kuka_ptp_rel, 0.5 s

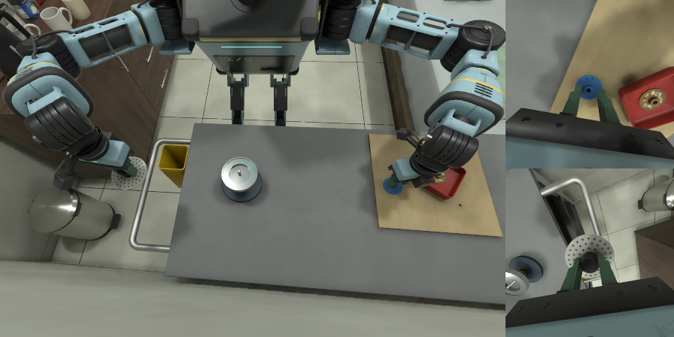R joints 137 48 -86 90 100 -105 -129, 547 -296 161, 0 0 -100, -12 -99 0, 29. L joints 131 69 -97 99 -87 91 -138, 506 427 39, 0 0 -100, -22 98 0, 30. Torso joints 330. Base. Camera 763 59 709, -39 -6 -92, -5 100 -5

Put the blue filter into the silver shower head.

R: GRIP(0.0)
L: PTP_REL {A1 -0.95, A2 -0.16, A3 -0.21, A4 -0.02, A5 -0.48, A6 -1.04, A7 0.13}
L: GRIP(26.7)
